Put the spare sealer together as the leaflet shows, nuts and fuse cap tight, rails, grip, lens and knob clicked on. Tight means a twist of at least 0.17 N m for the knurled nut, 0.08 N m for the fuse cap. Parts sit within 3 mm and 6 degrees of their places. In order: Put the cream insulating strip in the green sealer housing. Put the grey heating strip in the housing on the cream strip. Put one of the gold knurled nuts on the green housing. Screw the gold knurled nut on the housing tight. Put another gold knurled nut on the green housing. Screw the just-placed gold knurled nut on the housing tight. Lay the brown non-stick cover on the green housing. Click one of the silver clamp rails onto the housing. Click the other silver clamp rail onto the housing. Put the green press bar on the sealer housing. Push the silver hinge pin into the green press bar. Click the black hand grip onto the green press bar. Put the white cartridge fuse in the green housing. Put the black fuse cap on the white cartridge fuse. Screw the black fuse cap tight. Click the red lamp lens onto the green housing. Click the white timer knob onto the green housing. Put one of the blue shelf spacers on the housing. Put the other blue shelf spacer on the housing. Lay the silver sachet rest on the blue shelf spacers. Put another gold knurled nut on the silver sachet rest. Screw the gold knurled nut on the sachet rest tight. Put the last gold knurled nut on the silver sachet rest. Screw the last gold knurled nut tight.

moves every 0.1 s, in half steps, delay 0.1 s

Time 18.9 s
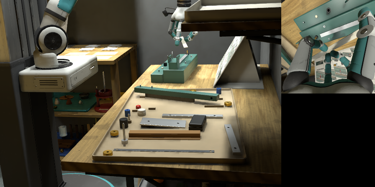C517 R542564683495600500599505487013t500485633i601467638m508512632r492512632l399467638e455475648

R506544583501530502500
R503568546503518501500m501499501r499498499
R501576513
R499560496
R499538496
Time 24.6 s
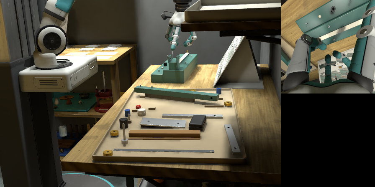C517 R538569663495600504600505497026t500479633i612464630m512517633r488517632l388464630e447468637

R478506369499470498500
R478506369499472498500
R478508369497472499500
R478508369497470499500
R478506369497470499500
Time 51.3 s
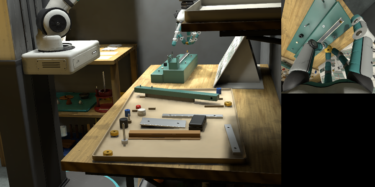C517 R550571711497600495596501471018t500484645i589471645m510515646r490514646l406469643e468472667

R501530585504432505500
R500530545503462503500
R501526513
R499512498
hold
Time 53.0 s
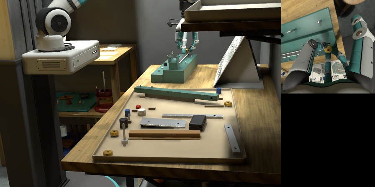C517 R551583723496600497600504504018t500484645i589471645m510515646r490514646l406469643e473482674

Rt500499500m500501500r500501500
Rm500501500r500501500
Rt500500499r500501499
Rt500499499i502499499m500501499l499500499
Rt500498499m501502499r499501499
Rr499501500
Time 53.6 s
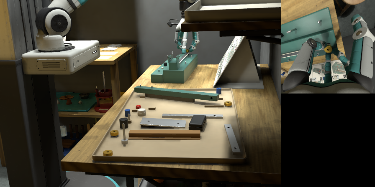C517 R551583723496600497600504504023t500481646i590471645m512517646r489516646l406470643e473482674

Rt500499500m501501500
R497498499t500499501i509497495m500500501l492497495
Rt500498501i513496493m500500501r499501501l488496492
Rt500498501i513496492m501500501l488496491
Ri512496491r499501501l490497492
R497488499502500499500i510497492l493497494
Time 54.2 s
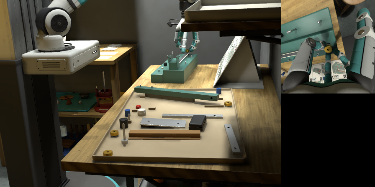C517 R551583723496600497600504504027t500478646i603467637m513518646r487517646l394466635e473482674

R497474499504500494500i508497493l495498495
R497470497505500492500l497499497
Ri503499498
hold
hold
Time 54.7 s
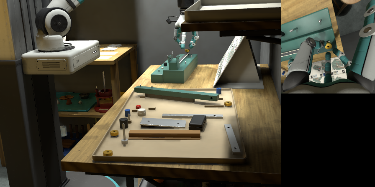C517 R551578722500600500600500504028t500478646i613463629m513518646r487518647l388464630e470478672

hold
R497496499500464500500t500503500m498498500r502497500
R497496499500428500500t500504500m497496500r503496500
R498498501500416500500t500504500r503496500
R500500500500416500500t500504500m497496500r503496500
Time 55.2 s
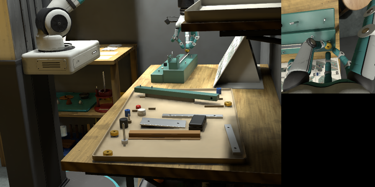C517 R551578723500600500593500538022t500481646i613463629m512516647r489515647l388464629e470478672

R499508498500416500500t500504500m497496500r502497500
R497516499500430500500t500505498i499501501m497496498r503496498l501500501
R497512499500496500500t500501500i500501500m499499500r501499500l499500500
R497504499500566500500t500501499m499499499r501499499
R497504499500600500500t500504498i498500502m497496498r503496498l502501502
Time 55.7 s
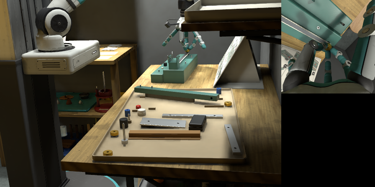C517 R551581723500600500566500575013t500485646i612464630m509512646r491512646l388463629e471479673

R497504499500606500500i495501504l504501503
R496504500500608500500i494501505l503501503
R495504498500608500500t500503499l501500501
R495504498500606500500t500504498i495502504m497497498r503495497l500499500
R496504500500606500500t500505498i495502504m496496497r504495497l501500501
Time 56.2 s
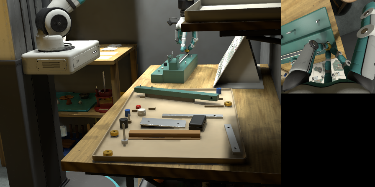C517 R551581723500600500598500480011t500487645i607465634m509510646r492512646l392465634e471479673

R496504500500608500500t500505497i494502504m496495497r504494496l502501502
R496504500502608499500t500506497i495502504m495495497l503501502
R496504500502606499500t500507496i494502504m495494496r505493496l503501502
R496504500500606500500t500508496i494502504l503501502
R496504501500602500500t500508495m494493495r506492495l501500501
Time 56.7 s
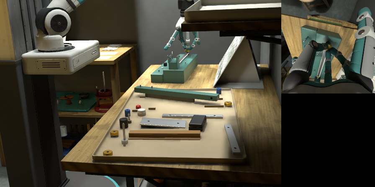C517 R551581722501600500546500411010t500487645i600468639m508510646r492511645l397466638e471479672

R496496501502536499500t500509495i495501502
R496488501502452499500i496501502l499500499
R496484501500408500500t500508495i495501502
R496486501500398500500t500507496i496501502r506492495l501501500
R497492499500396500500t500501500m497497498r504496497
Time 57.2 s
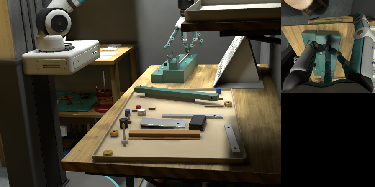C517 R551579723501600500551499414000t500494641i592470643m506506643r494507644l402468641e470478672

R499498496500396500500t500499501i498501501m497499499r503498498
R499498498500396500500t500492505i518495489m502506503r498506503l486495489
R497498499500394500500m502505503r498505503l484495488
R497498499500394500500i516495489l486495489
R497496499500396500500i509497492
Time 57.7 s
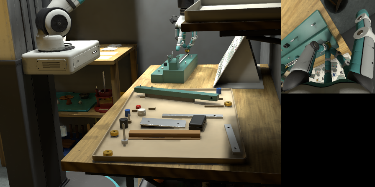C517 R551579723500600500600500496010t500487646i605466636m508510646r492510646l395466636e470478672

R499498498500396500500i506498494l496499496
R499506498500396500500l496499496
R497514499498398501500l497499497
R497512499500452500500
R497508499500534500500
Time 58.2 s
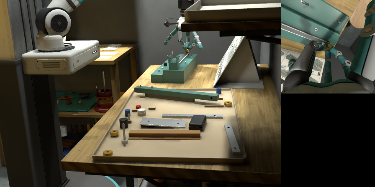C517 R551580723500600500563500578011t500486646i612464629m508511646r491510647l388464629e471478672

R497508499500588500500
R497508499500606500500m500501501r500501500
R496508500500608500500
R496508500500608500500
R497508499500606500500t500500501
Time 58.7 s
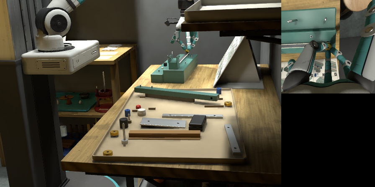C517 R551580723500600500600500507011t500486646i613464629m508511646r492511646l387463629e471479673

R497508499500606500500m500502501
R497508499500608500500t500499501
R497508499500608500500
R497508499500606500500m501501501
R497508499502606499500t500498501
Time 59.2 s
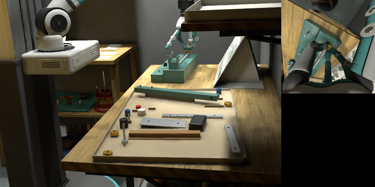C517 R551580723500600500561500420011t500487646i613464629m507511646r491512647l387463629e471479673

R496506500502608499500r501500500
R496502500500568500500t500497501
R496494500500484500500m501501501
R497488499500420500500
R497488499500400500500t500500501r500499500
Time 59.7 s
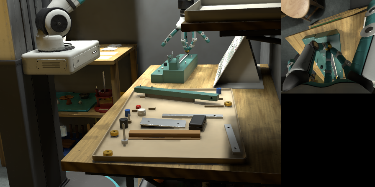C517 R551580723500600500517500402013t500485647i613464629m508512647r492512647l387463629e471478672

R497492499500396500500t500501500
R497496499500396500500m500499499
R497498499500396500500t500501499
R497498499500396500500
R497498499500396500500
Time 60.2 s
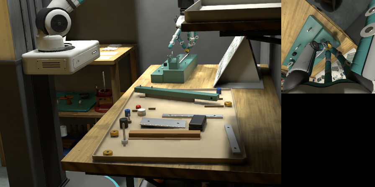C517 R551579723500600500591500459012t500486647i613464629m509511647r492512647l387463629e470478672

R499498496500396500500
R499498496500396500500
R497502499500396500500
R497510499500396500500
R497514499500422500500
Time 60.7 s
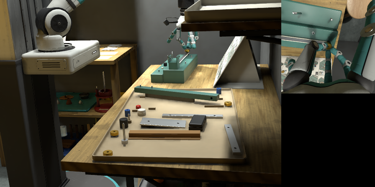C517 R551580723500600500578500562012t500486647i613464629m509511646r492511647l387463629e471478672

R497510499500500500500
R497508499500572500500
R497508499500602500500
R497508499500606500500m499501500r499500500
R497508499500606500500
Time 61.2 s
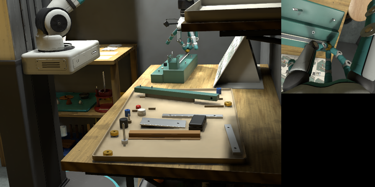C517 R551580723500600500590500543012t500486646i613464629m509511646r493511646l387463629e471479672

R496508500500608500500m499501501r498500501
R497506499500608500500
R497506499500608500500
R497508499500606500500
R496508500502606499500t500500501
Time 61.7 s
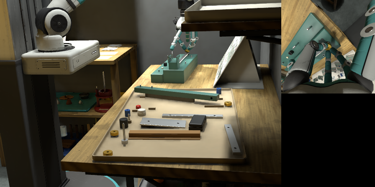C517 R551580723500600500586499448011t500486646i613464629m508511647r492511646l387463629e471479673

R496508500502608499500
R496506500501608502500
R496506500501592502500
R496498500500518500500t500498500m500501500
R496490500500440500500r498499500
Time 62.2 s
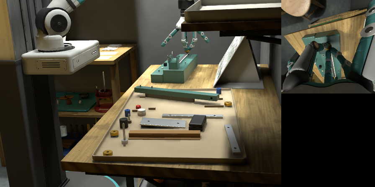C517 R551580723500600500507500400012t500487647i613464629m508511647r492512647l387463629e471479673

R497488499500404500500r499499500
R497490499502396499500
R497494499500396500500t500501500m500499500r501500500
R497498499500396500500
R497498499500396500500
